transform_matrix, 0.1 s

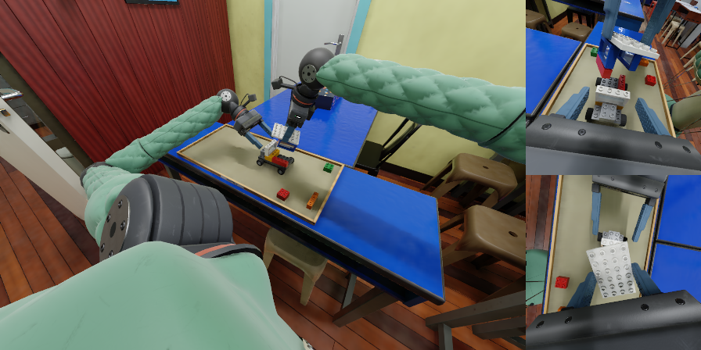R 482 468 920, -5 34 -94, 72 66 20, 63. L 453 550 857, 31 -79 -52, -93 -37 0, 82. Camera 105 76 1218, 42 60 -68, 82 -58 0
right matrix: -0.690 0.722 -0.051 0.482 0.668 0.662 0.340 0.468 0.279 0.201 -0.939 0.920; gripper: 0.063
left matrix: 0.191 -0.931 0.311 0.453 -0.488 -0.365 -0.793 0.550 0.852 0.000 -0.524 0.857; gripper: 0.082

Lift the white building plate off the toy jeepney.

right matrix: -0.787 0.615 -0.053 0.482 0.551 0.739 0.388 0.466 0.278 0.276 -0.920 0.923; gripper: 0.053
left matrix: 0.200 -0.931 0.306 0.453 -0.507 -0.365 -0.781 0.550 0.838 0.001 -0.545 0.874
